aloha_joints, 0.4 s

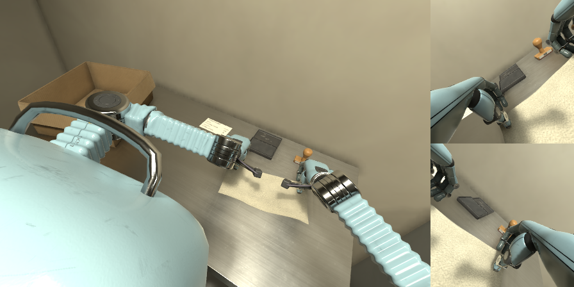R joints 68 66 -55 106 48 -61 54, 644 -166 936, 0 0 -100, 99 15 0, 29, tips 16 67 128, 25 113 127, 7 113 128, -11 113 122, -28 117 107. L joints 89 48 -77 108 41 -83 92, 615 47 935, 0 0 -100, -99 -14 0, 29, tips 16 -67 128, 25 -113 127, 6 -113 127, -11 -114 123, -28 -117 107. Torso joints 330. Camera 135 -91 1462, 66 33 -68, 51 -85 9
[1.560, 0.843, -1.343, 1.892, 0.720, -1.453, 1.612, 0.27, 0.016, -0.067, 0.128, 0.025, -0.113, 0.127, 0.006, -0.113, 0.127, -0.011, -0.114, 0.123, -0.028, -0.117, 0.107, 1.184, 1.150, -0.954, 1.850, 0.840, -1.056, 0.938, 0.27, 0.016, 0.067, 0.128, 0.025, 0.113, 0.127, 0.007, 0.113, 0.128, -0.011, 0.113, 0.122, -0.028, 0.117, 0.107, 0.330]

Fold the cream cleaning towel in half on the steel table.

[1.569, 0.920, -1.302, 1.914, 0.784, -1.278, 1.399, 0.34, 0.016, -0.062, 0.127, 0.025, -0.116, 0.127, 0.006, -0.116, 0.127, -0.011, -0.117, 0.123, -0.028, -0.120, 0.106, 1.187, 1.238, -0.924, 1.875, 1.061, -0.923, 0.667, 0.34, 0.016, 0.062, 0.128, 0.025, 0.116, 0.127, 0.007, 0.116, 0.127, -0.011, 0.117, 0.122, -0.028, 0.120, 0.106, 0.330]
